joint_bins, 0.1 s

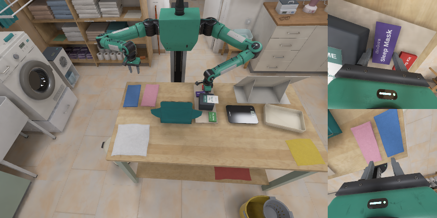R joints 83 66 -68 119 95 -105 62, 484 -332 1142, 0 0 -100, -14 -99 0, 50. L joints 82 52 -104 116 76 -74 -19, 490 237 911, 0 0 -100, -100 -8 0, 63. Torso joints 709. Base. Camera 1433 0 1988, -58 -8 -81, -7 100 -5

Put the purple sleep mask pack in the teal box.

128 128 128 128 128 128 128 116 128 128 128 128 128 128 128 112 128 128 128 128
